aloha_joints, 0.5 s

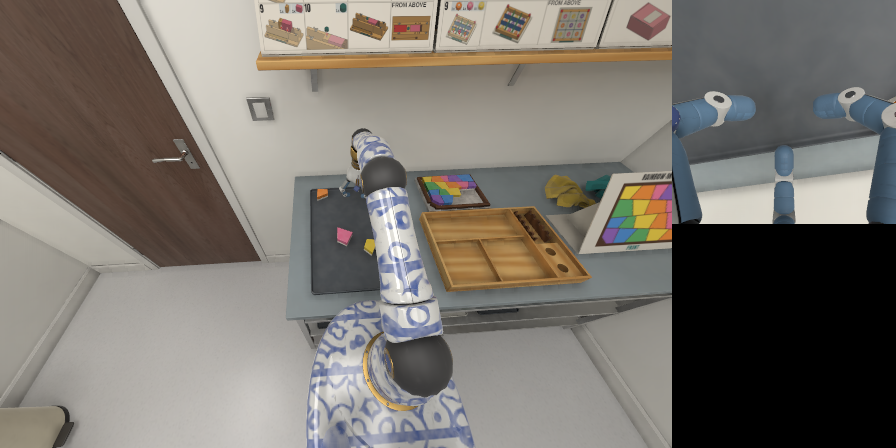R joints -6 60 -9 55 10 64 -52, 686 20 75, 3 1 -100, 66 75 3, 52, tips 0 -34 135, 30 17 136, -30 17 136. Torso joints 588. Base. Camera 15 146 745, 61 -4 -79, -6 -100 0
[-0.101, 1.042, -0.162, 0.963, 0.170, 1.112, -0.905, 0.37, 0.000, -0.034, 0.135, 0.030, 0.017, 0.136, -0.030, 0.017, 0.136, 0.588, 0.000, 0.000, 0.000]

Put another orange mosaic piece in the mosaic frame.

[-0.259, 1.256, -0.189, 0.578, 0.200, 1.139, -0.503, 0.34, 0.000, -0.032, 0.135, 0.028, 0.016, 0.134, -0.027, 0.016, 0.134, 0.588, 0.000, 0.000, 0.000]
